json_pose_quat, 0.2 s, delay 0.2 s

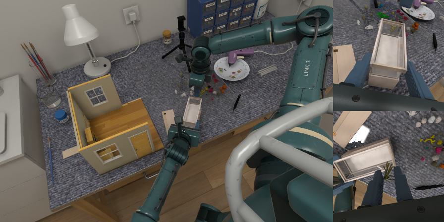R 329 -485 149, 1 0 -100, 0 -100 0, 19. L 330 -376 84, 8 -90 -44, -100 -8 0, 56. Camera 198 72 810, 27 -52 -81, -93 -36 -7
{"right": {"position": [0.329, -0.485, 0.149], "rotation": [0.000, -1.000, -0.002, -0.003], "gripper": 0.019}, "left": {"position": [0.330, -0.376, 0.084], "rotation": [0.358, 0.623, -0.575, 0.392], "gripper": 0.056}}

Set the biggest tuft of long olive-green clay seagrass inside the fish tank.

{"right": {"position": [0.336, -0.457, 0.147], "rotation": [0.004, -0.999, -0.048, -0.003], "gripper": 0.018}, "left": {"gripper": 0.052}}
